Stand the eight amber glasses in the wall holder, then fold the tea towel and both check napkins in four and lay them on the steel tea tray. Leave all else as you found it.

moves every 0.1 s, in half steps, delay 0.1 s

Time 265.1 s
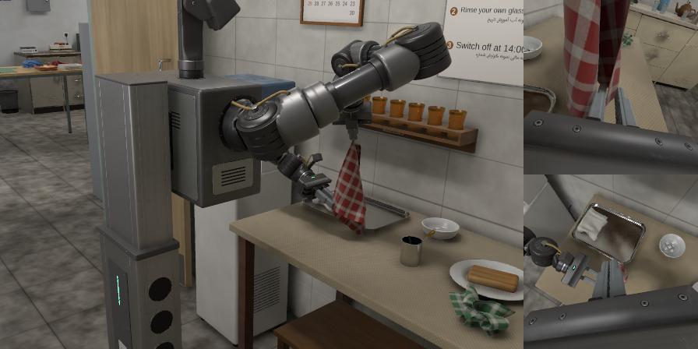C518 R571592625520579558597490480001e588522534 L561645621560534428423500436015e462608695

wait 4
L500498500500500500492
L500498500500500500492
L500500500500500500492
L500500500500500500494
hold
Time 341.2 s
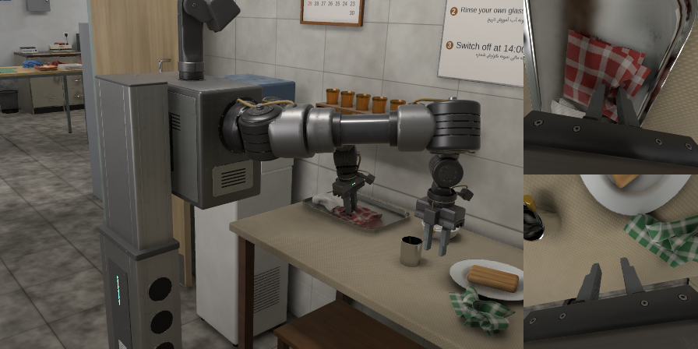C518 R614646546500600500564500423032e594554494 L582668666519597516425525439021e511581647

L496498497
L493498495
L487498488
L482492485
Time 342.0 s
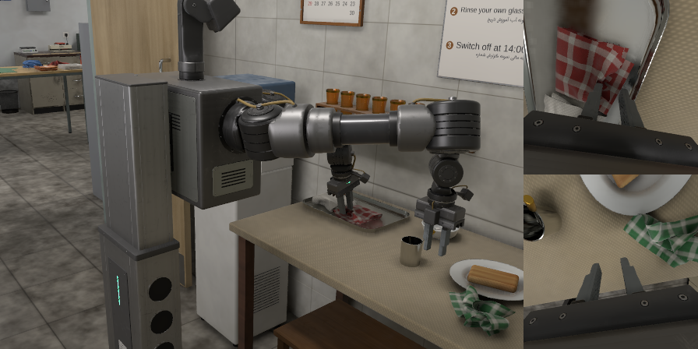C518 R613646546500600500564500423032e594554494 L576664661519597516425525438030e506576662

L469448478500500502497
L460446479494502499496
L454452482483502494500
L450460485473502490500
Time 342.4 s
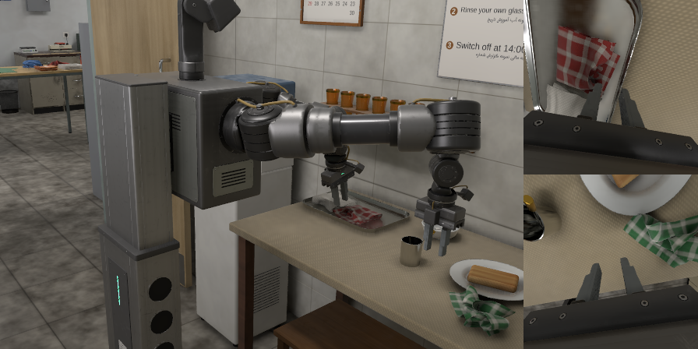C518 R614646546500600500564500423032e594554494 L569654656521597513425524438029e500569674

L445466489469504488500
L441468488467504488497e417506590
L441470488465504487500e410508585
L441468486465506487500
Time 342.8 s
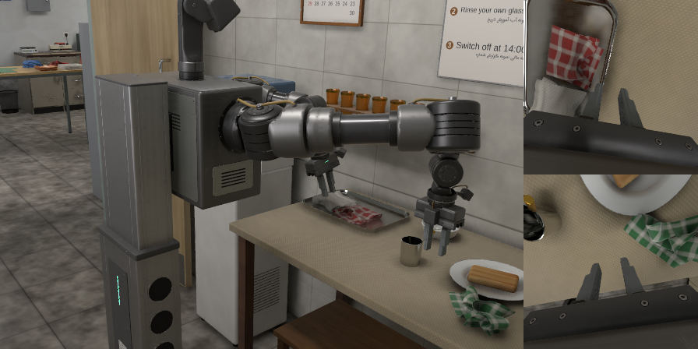C518 R613646546500600500564500423032e594554494 L557646654529595492426518435026e484570692

L439470488465506487500
L439468488466504485497
L439468490466504485507
L441468490467506488500
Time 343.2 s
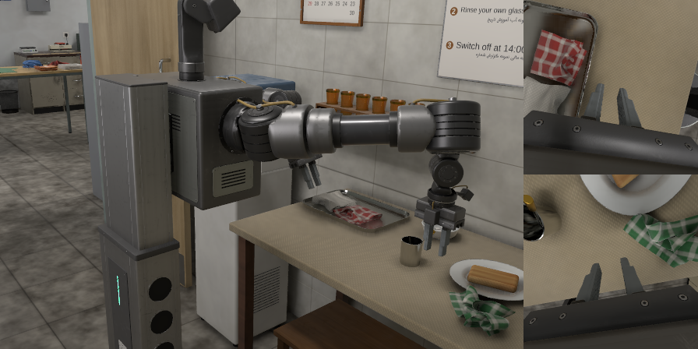C518 R613646546500600500564500423032e594554493 L545639652538587470425510435023e464575706

L447470489469506488500
L453476490473504488500
L461480493477504491500
L471484494483502494503
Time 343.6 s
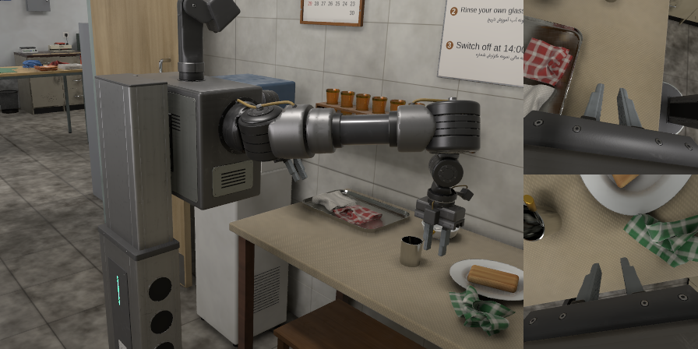C518 R613646546500600500564500423032e594554493 L535634650543577454424504436023e451579711

L478488495486502496500
L488492498492502497495
hold
hold
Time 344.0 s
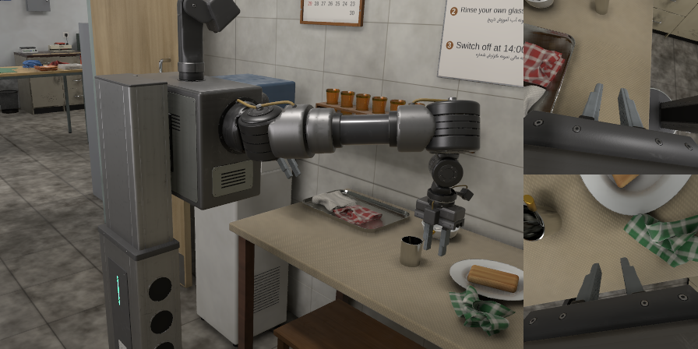C518 R613646546500600500564500423032e594554493 L530631649545571446423500437025e442581713

hold
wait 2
R502500500
R504504499
R507508495
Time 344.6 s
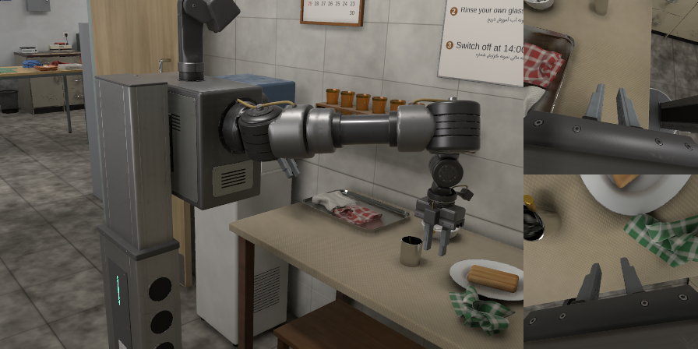C518 R614646546500600500564500423032e594554494 L530631649545571445423500437021e442581713

R509508495
R509508495
R507506495
R507506495
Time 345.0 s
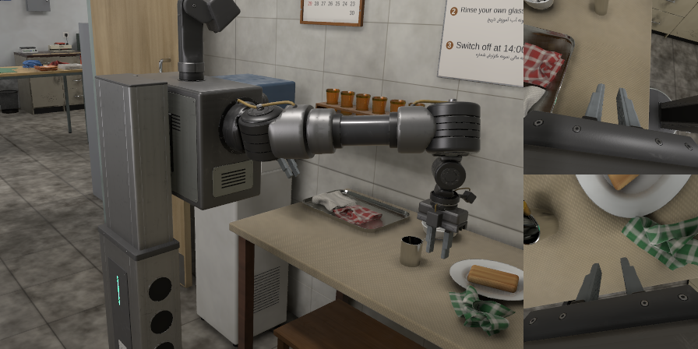C518 R615648545500600500564500423032e595555493 L530631649545571445423500437021e442581713

R508506497
R508508497
R508508497
R509508495
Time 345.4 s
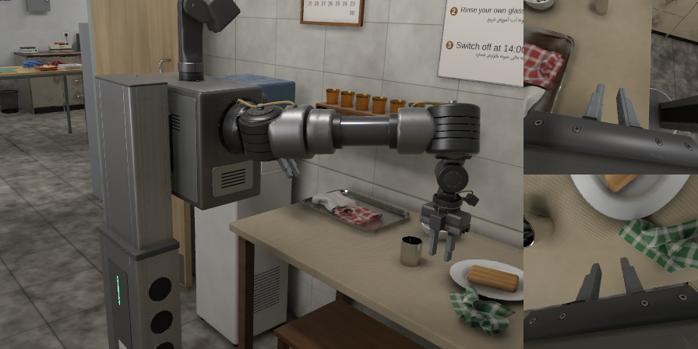C518 R617650544500600500564500423032e595556494 L530631650545571445423500437021e442581713

R509508495
R507508495
R506506497
R508506497500500500503
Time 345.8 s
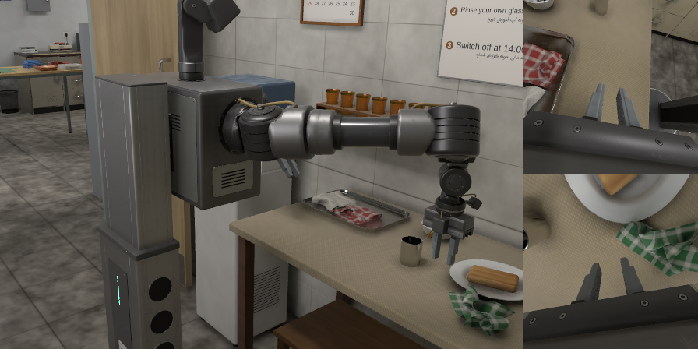C518 R619651544500600500564500423032e595557494 L530631649545571446423500437021e442581713

R508506497
R509508495
R507508495500500498495
R507508495
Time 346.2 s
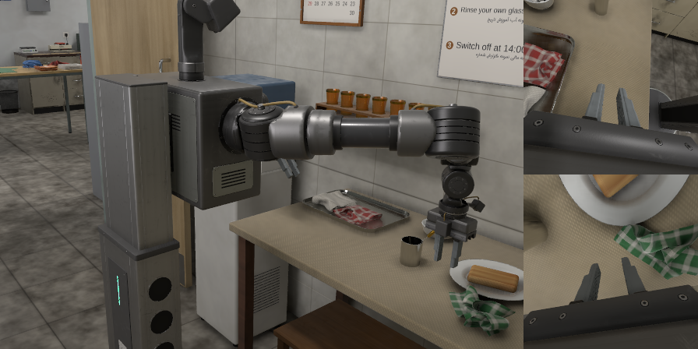C518 R621653543500600500564500423035e595558494 L530631650545571445423500437021e442581713

R509506495
R508506497
R508508497
R506508497
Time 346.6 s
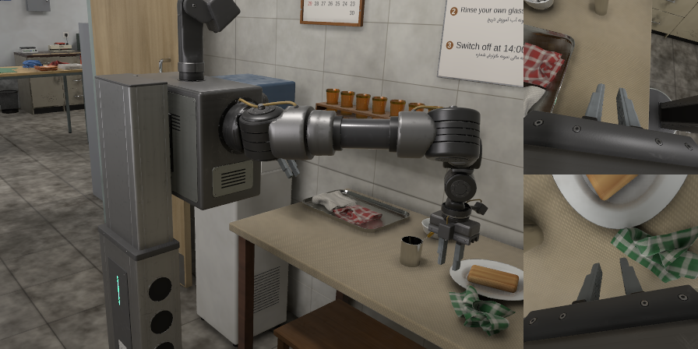C518 R622654542501600500563500423030e595559494 L530631650545571446423500437021e442581713

R509508495
R509506495
R508506497
R506508497
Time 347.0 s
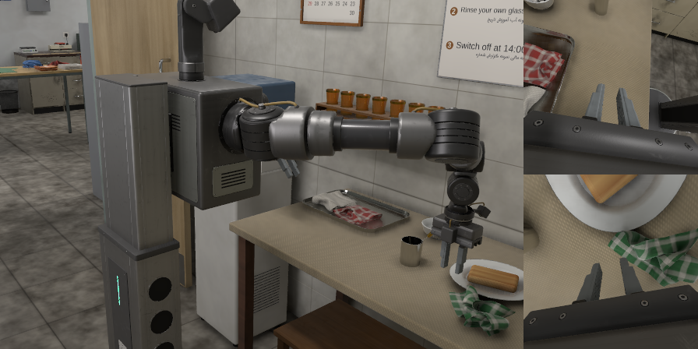C518 R624656541501600500563500423030e595559495 L530631649545571446423500437021e442581713

R507508495
R507508495
R506508497
R506510499
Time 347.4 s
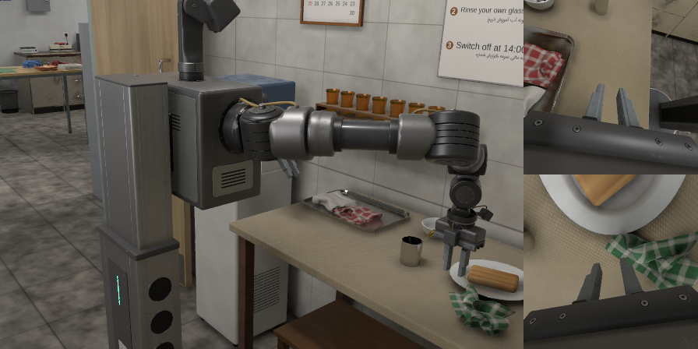C518 R626658540500600500564500423030e595560495 L530631649545571446423500437021e442581713

R506510499
R504510499
R504510497
R504510497
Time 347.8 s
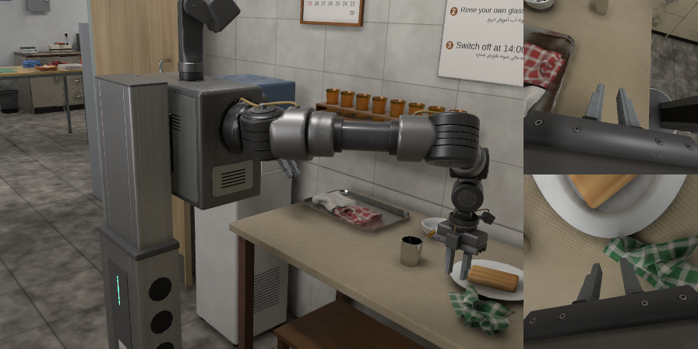C518 R627660540500600500564500423030e596562496 L530631650545571445423500437021e442581713

R504508497
R504508499
R504510499
R504510499
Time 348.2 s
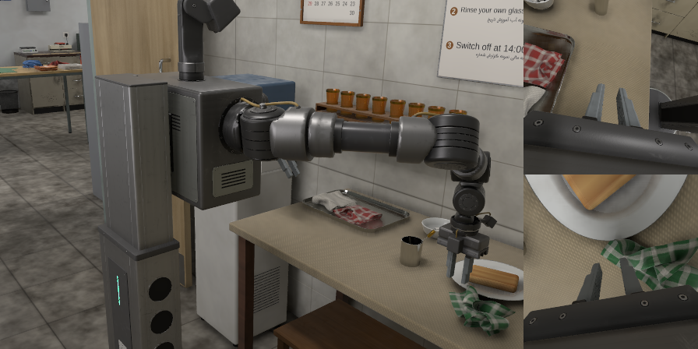C518 R628662539500600500563500423030e596563496 L530631650545571446423500437021e442581713

R504510499
R502512498
R502512498
R502510498e503498506
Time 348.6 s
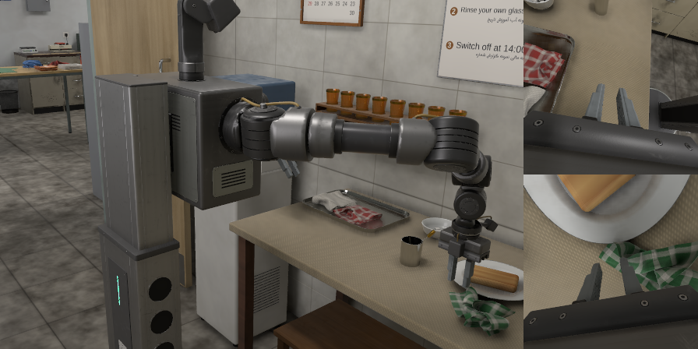C518 R628665539500600500564500423030e596564497 L530631650545571446423500437021e442581713

R500510500
R500512500
R500514498
R502510498
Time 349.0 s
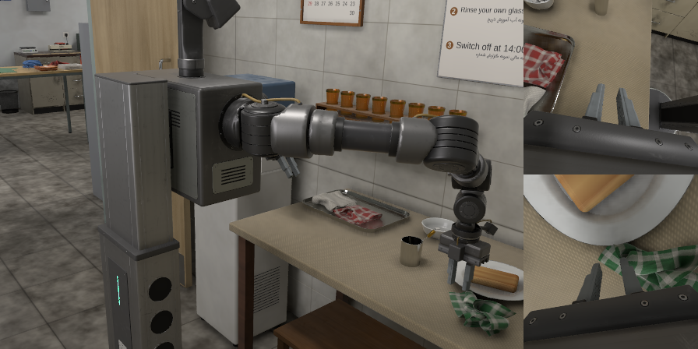C518 R629667539500600500563500423030e596564498 L530631649545571446423500437021e442580712

R502510500
R502510500
R500512500
R500512498
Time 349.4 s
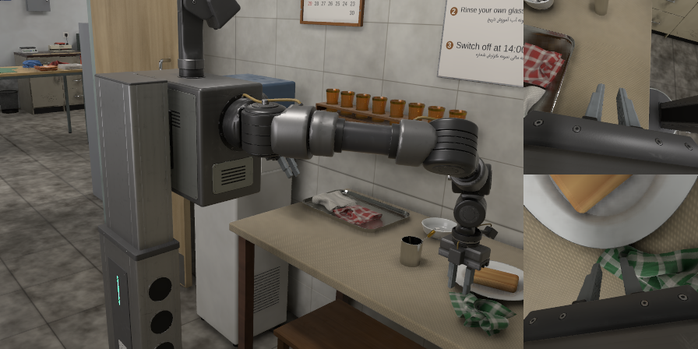C518 R629669539501600500563500423030e597566499 L530631649545571446423500437021e442580712

R500512498
hold
R500502500
hold
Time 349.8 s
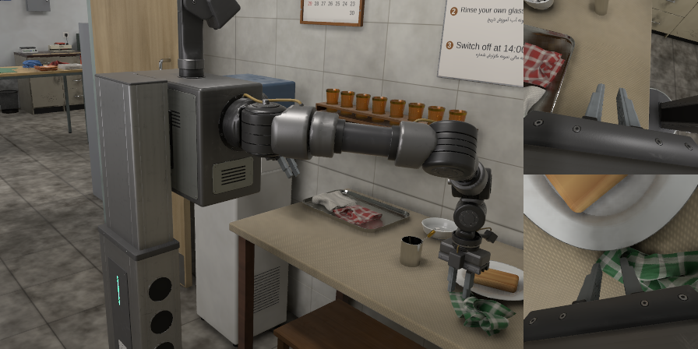C518 R629671538501600500563500423030e597567499 L530631650545571446423500437021e442580712

R500500500
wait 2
R500502500
R500504500
R500506500
R500506500
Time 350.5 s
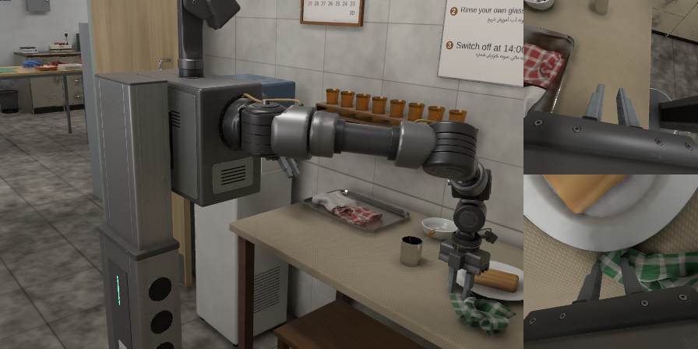C518 R629672538501600500563500423030e597567499 L530631650545571445423500437021e442580712

R500504500
R500504500500500500496
R500504498
R503504496500500500494
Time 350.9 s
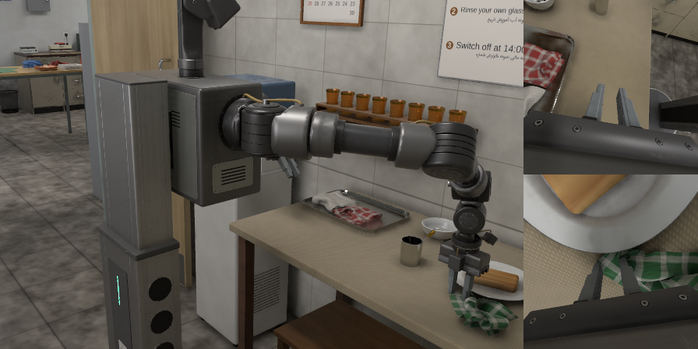C518 R629673538501600500563500423026e597568500 L530631650545571445423500437021e442580712

R503504496
R503504496500500502496
R503504496
R503506496500500500496
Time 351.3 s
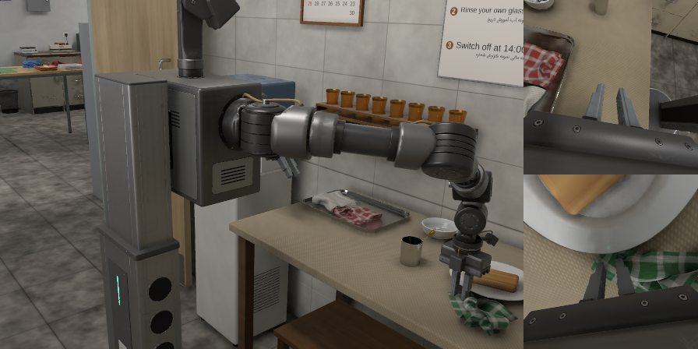C518 R630673538500600500564500423017e597568500 L530631650545571445423500437021e442580712

R503506494
R503504494500500500496
R503506494
R503506494500500502497
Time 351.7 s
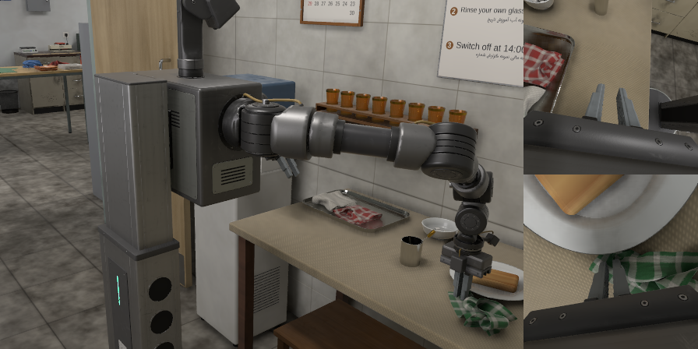C518 R630673537501600500564500423008e597568499 L530631650545571445423500437021e442581712

R503506494
R503506494
R503504494
R503506494
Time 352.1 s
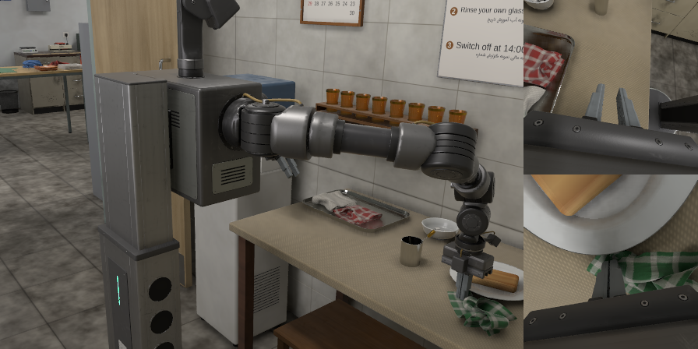C518 R631673536500600500564500423001e597568499 L530631650545571445423500437021e442581712

R503506496 L500500498
hold
hold
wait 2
R500494498
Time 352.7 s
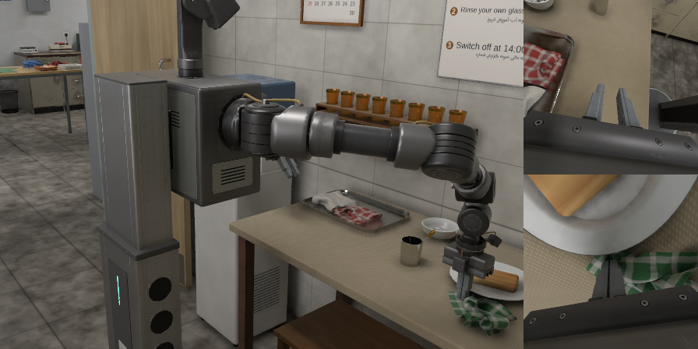C518 R631673536500600500564500423001e597568499 L530631649545571445423500437021e442581712

R498490498498500500509
R498492500
R498496502500500500520
R497498504
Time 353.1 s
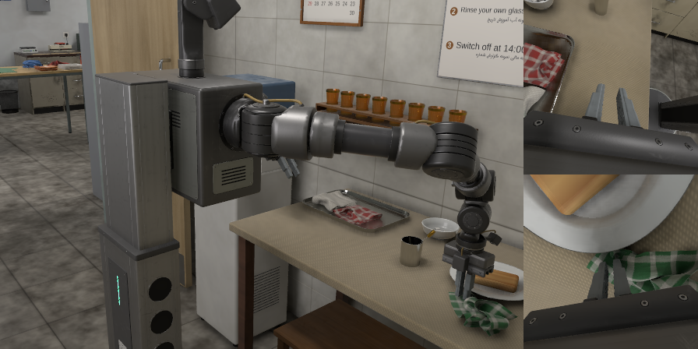C518 R631672536500600499564499423017e596567499 L530631649545571445423500437021e442581712

R497500504500500500509
R497502504
hold
hold
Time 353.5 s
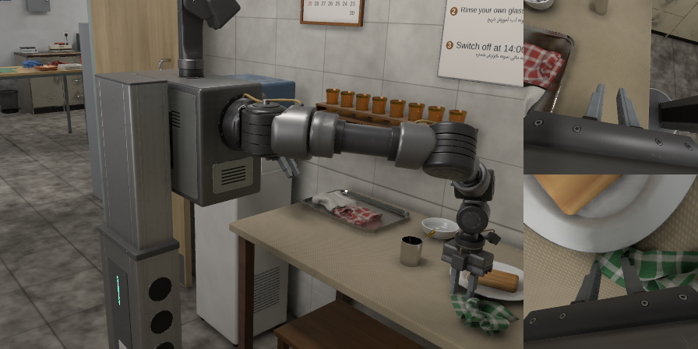C518 R630672537500600499564499423033e597567499 L530631649545571446423500437021e442581712

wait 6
R500504500
R500506500
R500508500
R500506500
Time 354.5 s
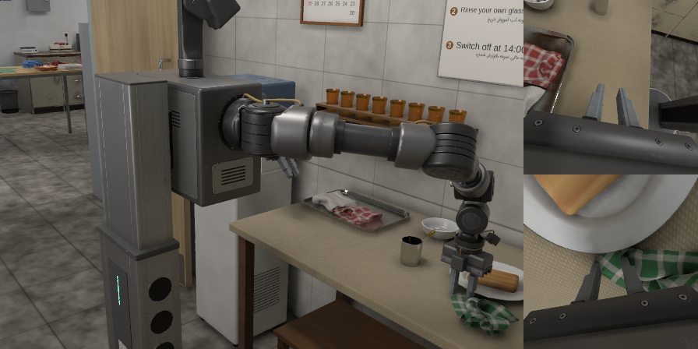C518 R630673537500600499564500423033e597568500 L530631649545571446423500437021e442581712

R500506500
R498508500
hold
hold
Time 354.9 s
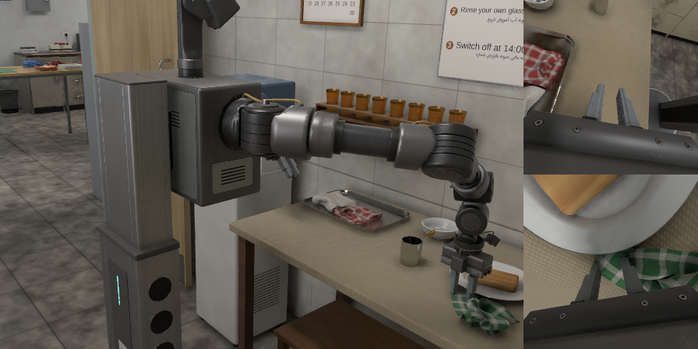C518 R630673537501600499564499423033e597568500 L530631649545571445423500437021e442581712

R500506500
R500506500500500502500
hold
hold
R498494500
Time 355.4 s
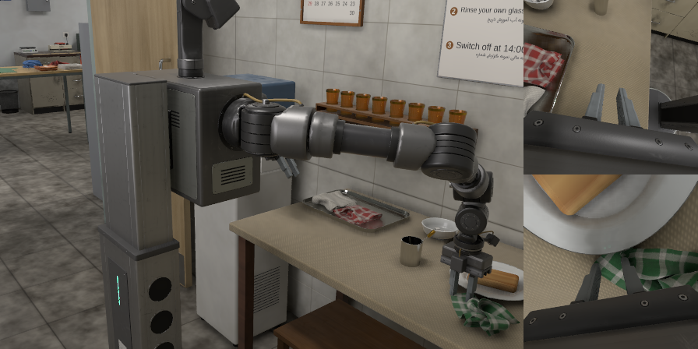C518 R630673537501600499563499423033e597568500 L530631649545571445423500437021e442581712

R494488499 L502500500
R494490499500508500500
R496494499500516500500
R496498497500522500500
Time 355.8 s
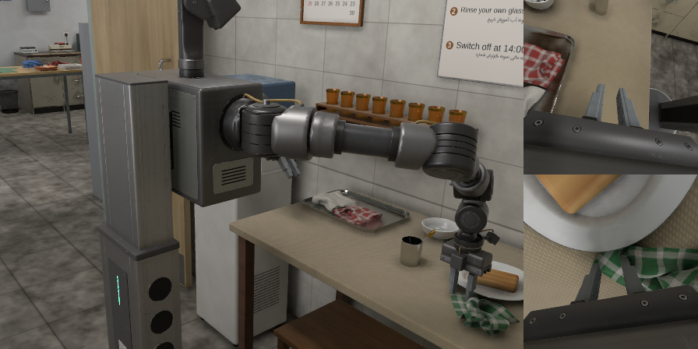C518 R630672537501600499561499421033e596568499 L530631649545571445423500437021e442581712

R498498498502524500500
R498500500502524500500
R498500500500524500503
R498498500500524500503
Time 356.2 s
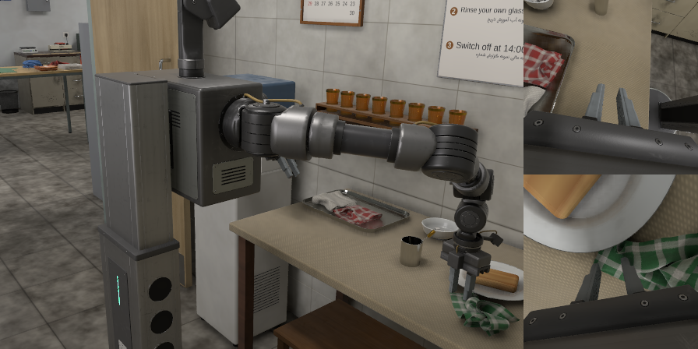C518 R629671537500600500548500412033e596568497 L530631649545571446423500437021e442581712

R496498497500524502503
R496500497500526502496
R496500499500524500495
R498500500502524500500
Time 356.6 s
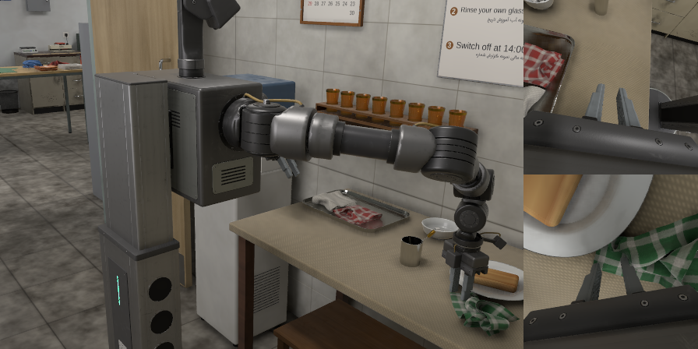C518 R629671536500600499530500404031e596569497 L530631649545571445423500437021e442581712

R498500500502524500500
R498500500500526500500
R496500497500524500500
R496500497500524500500e499498496
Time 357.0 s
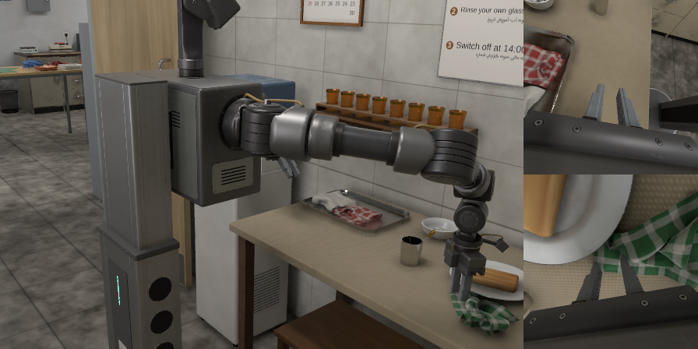C518 R628671536500600500512500401031e595570496 L530631649545571445423500437021e442581712

R496500497500524500500
R498500500500524500500
R496500497500522500500
R498500500500518500500
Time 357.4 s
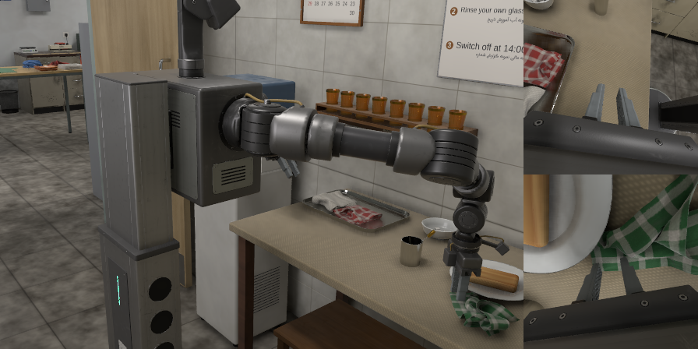C518 R628671536500600500494500400031e595570495 L530631649545571445423500437021e442581712

R498500500500514500500
R498504500500508500500
R498510500500504500500
R500508500
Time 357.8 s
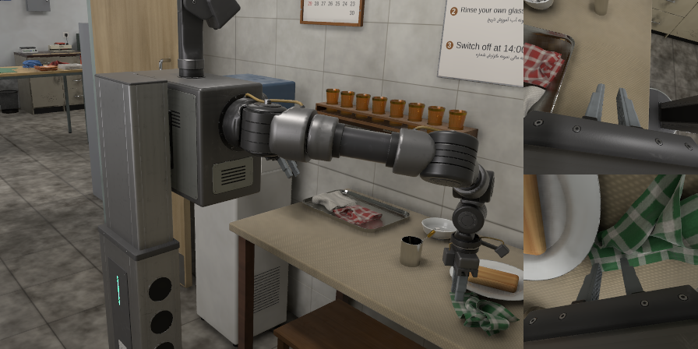C518 R627672536500600500486500401031e595571495 L530631649545571445423500437021e442581712

hold
R500500500
hold
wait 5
R500504500
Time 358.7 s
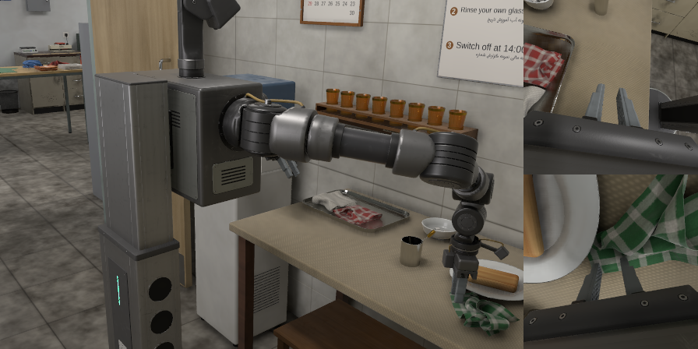C518 R627673536499600500485500401031e595571495 L530631649545571445423500437021e442581712

R500506500
R500508500
R500508500502500500497
hold
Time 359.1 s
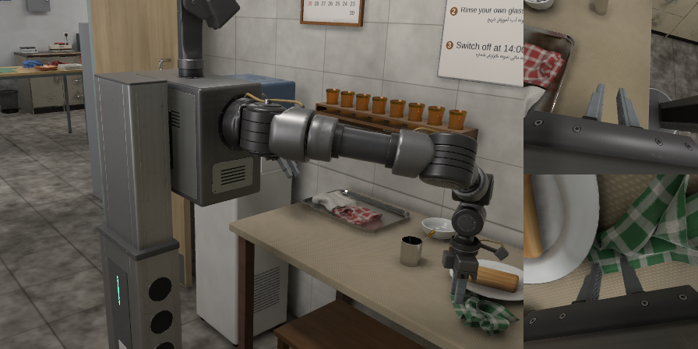C518 R627673536500600501485500401031e595572495 L530631649545571445423500437021e442581712

R500508500500500500500
R500506500500500500509
hold
hold
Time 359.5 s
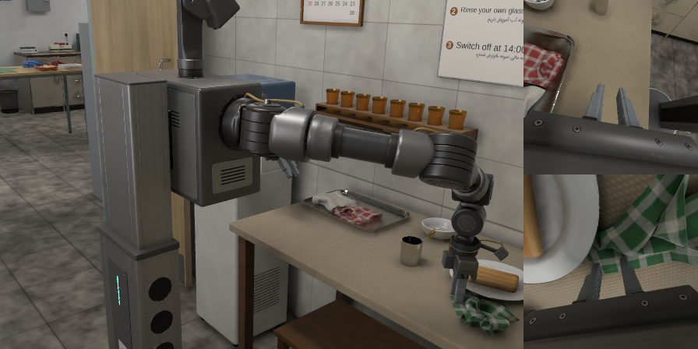C518 R627673536500600500485500401030e595572495 L530631649545571445423500437021e442581712

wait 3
R500508500498500500500
hold
R500506500
hold
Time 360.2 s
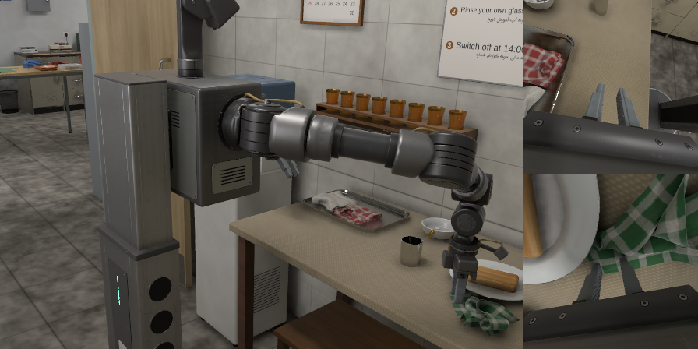C518 R627673536500600500485500401030e595572495 L530631649545571445423500437021e442581712

hold
R500508500
hold
hold
R500506500500500502500
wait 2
R500506500500500500496
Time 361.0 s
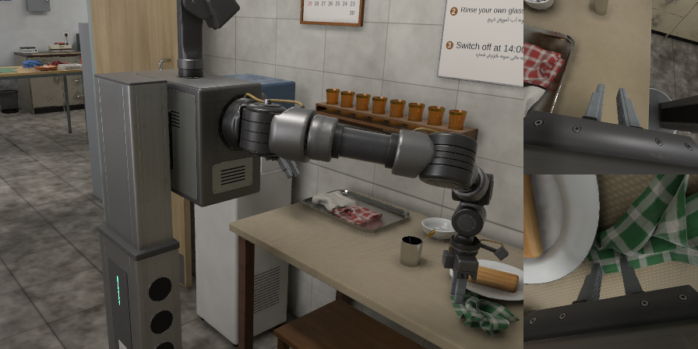C518 R627673536499600500485500401030e595572495 L530631649545571445423500437021e442581712

R500508498
R501506496500500500495
R499506494
R499508494500500500496
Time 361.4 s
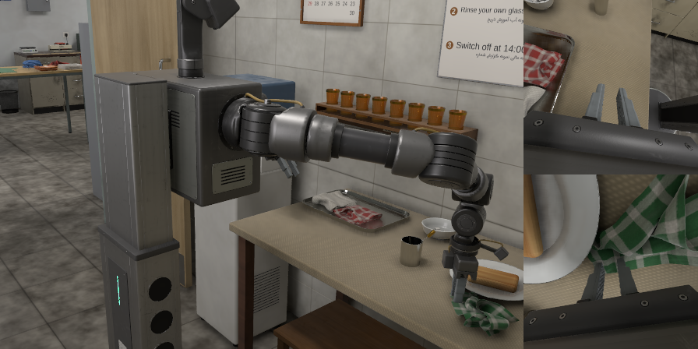C518 R627673536500600500485500401021e595572495 L530631649545571445423500437021e442581712

hold
R499508494498500502495
hold
R501506494500500500497
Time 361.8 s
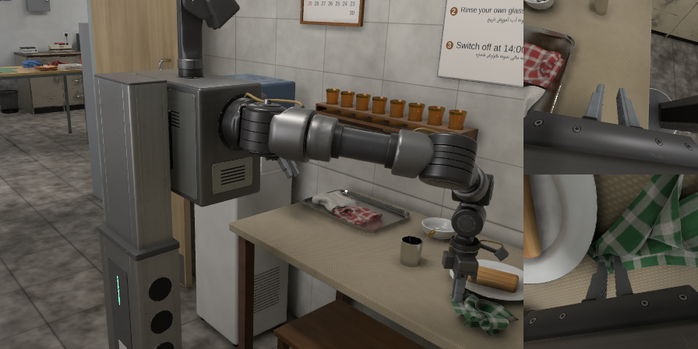C518 R627673535500600500485500401013e595572495 L530631649545571445423500437021e442581712

R499508492500500500500
R499508492500500500497
hold
R499508496498500502495
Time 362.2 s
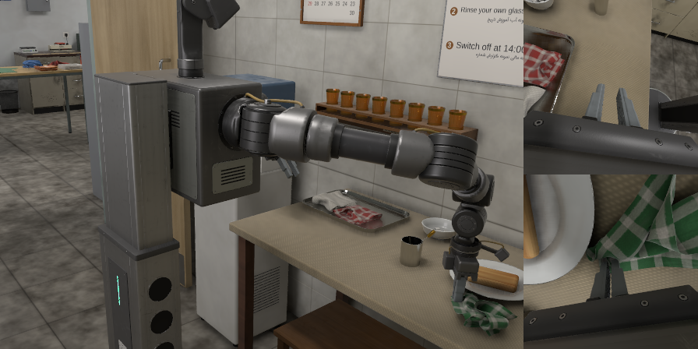C518 R627673534500600500485500401004e595572493 L530631649545571445423500437021e442581712

R499508494
hold
R499508494500500500500
hold
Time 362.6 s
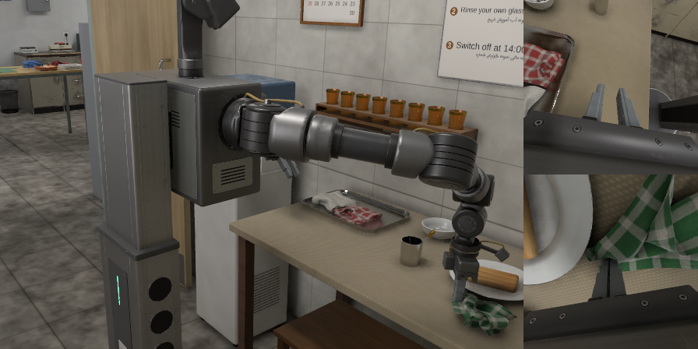C518 R627673534500600500485500401001e595572493 L530631650545571445423500437021e442581712

hold
hold
hold
R501498494
R499486492500498502500
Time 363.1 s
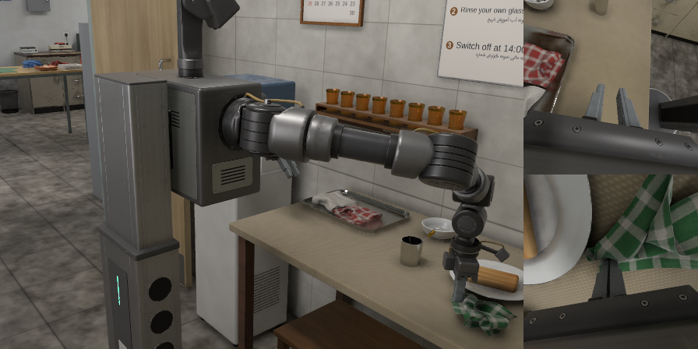C518 R627673534500600500485500401001e595572493 L530631650545571445423500437021e442581712

R501466490 L500500498498500500500
R501448490500496500500
R502438488498496500500 L498500500
R500434486498494500500 L500500500500500498500
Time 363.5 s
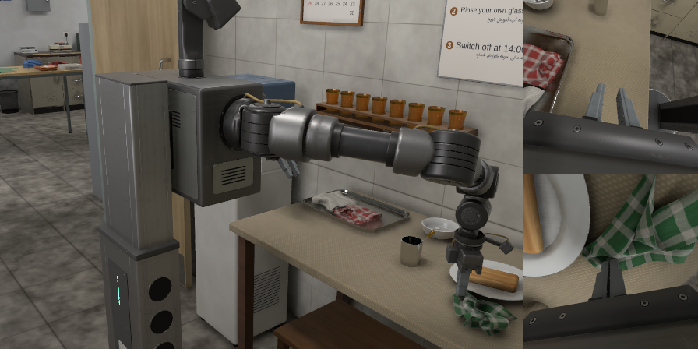C518 R627664531500600500488500401001e593567489 L530631649545570445423500437021e442581712

R500430486500492500500
R500428488500490500500 L502500498498500498500
R498420488500484502500e492454483 L500500498
R496410487500478502500e490442483
